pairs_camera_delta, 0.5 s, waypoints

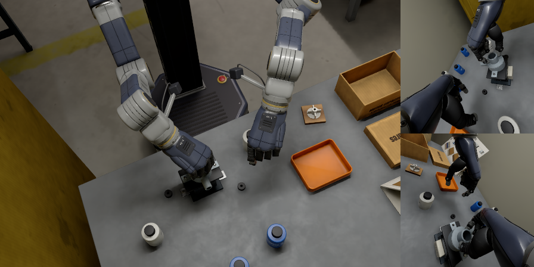R -2 78 984, 10 47 87, 88 36 -30, 14, tips 15 25 124, 15 64 125, 6 43 72, -9 40 64, -21 39 58. L 144 40 978, 10 47 88, 37 -83 41, 34, tips 15 -13 124, 15 -80 125, 7 -43 74, -10 -40 66, -21 -39 59. Base. Camera 1027, -10 -48 -87

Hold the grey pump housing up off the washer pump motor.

R: position x=-3 y=-14 z=-25 rotation rx=+0.5 ry=+0.7 rz=+0.4 grip=-14 thumb thumb_x=+2 thumb_y=+22 thumb_z=-6 index index_x=+3 index_y=-19 index_z=-7 middle middle_x=+0 middle_y=+0 middle_z=-5 ring ring_x=-1 ring_y=+0 ring_z=-5 little little_x=+1 little_y=+1 little_z=-4 | L: position x=+0 y=-1 z=+0 rotation rx=-0.2 ry=-0.6 rz=-0.5 grip=+1 thumb thumb_x=+0 thumb_y=+0 thumb_z=+0 index index_x=+0 index_y=+0 index_z=+0 middle middle_x=+0 middle_y=+0 middle_z=+0 ring ring_x=+0 ring_y=+0 ring_z=+0 little little_x=+1 little_y=+0 little_z=+0 | base forward=+0 left=+0 turn_left=+0.0
